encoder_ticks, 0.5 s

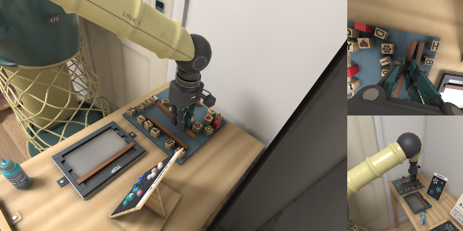R joints 119 14 47 91 -58 -58 -111, 788 14 61, 0 0 -100, -22 -98 0, 13. Torso joints 555. Camera 1003 -379 536, -37 60 -71, 79 61 10
3399,2204,2581,3081,1393,1383,788,13,555

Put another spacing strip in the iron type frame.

3477,2254,2497,3163,1455,1370,1074,8,556
